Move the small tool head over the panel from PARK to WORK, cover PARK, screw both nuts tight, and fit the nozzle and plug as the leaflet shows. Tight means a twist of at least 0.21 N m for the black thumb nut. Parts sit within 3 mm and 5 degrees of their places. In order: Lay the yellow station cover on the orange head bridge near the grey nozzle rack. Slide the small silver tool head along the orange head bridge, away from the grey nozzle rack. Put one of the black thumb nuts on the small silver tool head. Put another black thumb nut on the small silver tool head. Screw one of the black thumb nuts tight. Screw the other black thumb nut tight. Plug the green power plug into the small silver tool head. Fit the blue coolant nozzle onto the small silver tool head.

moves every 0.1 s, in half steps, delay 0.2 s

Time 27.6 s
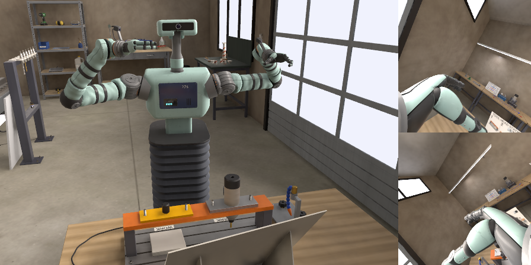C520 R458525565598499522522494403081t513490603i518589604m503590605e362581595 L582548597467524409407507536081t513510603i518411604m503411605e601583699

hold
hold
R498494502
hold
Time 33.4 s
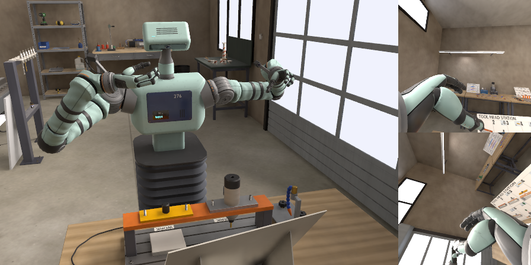C520 R465538495574454549566537434032t513519604i518562605m503565605e374604516 L567561532456546423441550564071t513502605i518419606m503419606e592587643

R502524500534488493500 L472522480502524472500
R502526500534490493500 L470524479502524472500
R502526500534490493500 L470524477502524472500
R502526500534490493500 L470524477502524472500
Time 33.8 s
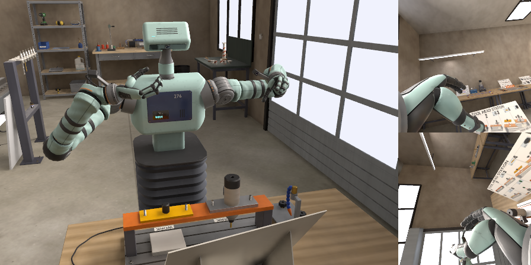C520 R466544494567438541574548453042t513512604i518567606m503566605e375612518 L561567527454557432466559573072t513503605i518418605m503418606e594582639

R502526500536490493500 L470524477502524472500
R502526500536490493500 L470524477500524471500
R502524502536492493500 L470526479500524471500
R502524502536494495500 L470526479502524472500
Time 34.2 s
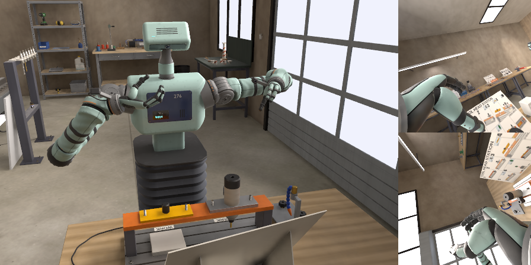C520 R467549493561426527579555473042t513512604i518567606m503566605e376619522 L555574522456568442493562578072t513503605i518418605m503418606e596574632

R500526502536494495500 L468526477502524472500
R500526502536494495500 L468528477502524472500
R500526502538494496500 L468530479500524469500
R502524502538494496500 L468528479500526469500
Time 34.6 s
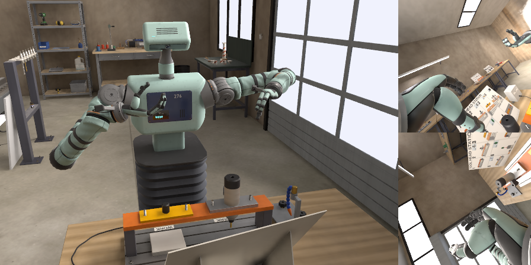C520 R467556493557418508582557493042t513512604i518567606m503566605e375623526 L549581516461578451521560578072t513503605i518418605m503418606e597565622

R500522502536496495500 L472526480502524472500
R500524502533496497500 L476526481500520473500
R500524502533496497500 L470530479500522473500
R502524502535498497500e485500513 L468532479501524474500
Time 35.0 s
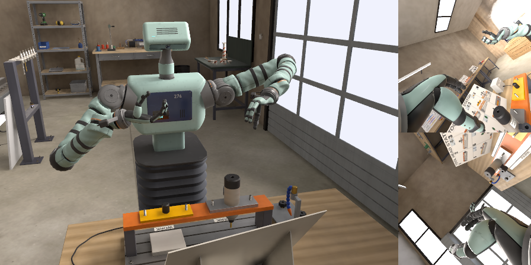C520 R468561492555418487583554512042t513512604i518567606m503566605e372625529 L543588511471586458546551572072t513503605i518418605m503418606e592547611

R503524503537498498500 L468534479502524472500e484486439
R502524502537498498500 L470532479500524471500e484492441
R500524502537498500500 L470532479501524474500e482494441
R502524502537500500500 L467534481502524472500e476490440
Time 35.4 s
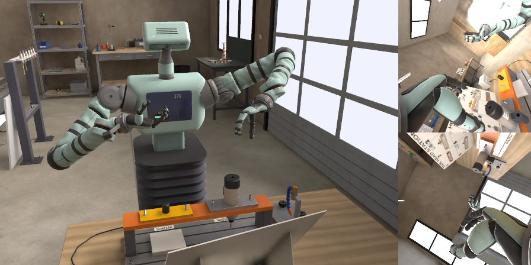C520 R468568491554423465584547527042t513512604i518567606m503566605e367623532 L537596506482592464568538562072t513503605i518418605m503418606e588544598

R502524502537500500500 L467534481500524471500e472492439
R502524502537500500500 L470534479500524471500e472496441
R502524502539500500500 L470534479500524471500
R502524502539502500500 L470534479500522473500
